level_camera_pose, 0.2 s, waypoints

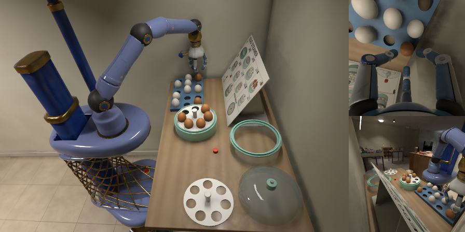R 45 681 1141, 0 100 3, 24 -3 97, 46, tips 0 -31 147, 27 15 147, -27 15 147. Base. Camera 780, -9 67 74, 99 13 0
R511670535500600503524497597046t500500500i500500500m500500500 B500500500

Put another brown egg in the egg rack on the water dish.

R511673535500600504524496597046
